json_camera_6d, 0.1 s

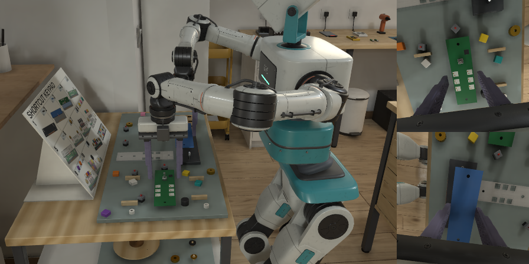R -49 0 1362, -1 90 43, -100 2 -7, 57. L -95 116 1134, -1 91 42, 100 -3 8, 68. Base. Camera 653, 1 -91 -42
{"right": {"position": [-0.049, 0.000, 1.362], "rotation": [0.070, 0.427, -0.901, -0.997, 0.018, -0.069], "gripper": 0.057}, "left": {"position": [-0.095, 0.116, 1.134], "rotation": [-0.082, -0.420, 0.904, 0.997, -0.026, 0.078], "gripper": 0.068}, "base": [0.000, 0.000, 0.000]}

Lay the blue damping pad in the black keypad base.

{"right": {"position": [-0.036, 0.013, 1.353], "rotation": [0.079, 0.417, -0.906, -0.997, 0.026, -0.075], "gripper": 0.051}, "left": {"position": [-0.095, 0.116, 1.134], "rotation": [-0.082, -0.422, 0.903, 0.997, -0.027, 0.078], "gripper": 0.068}, "base": [0.000, 0.000, 0.000]}
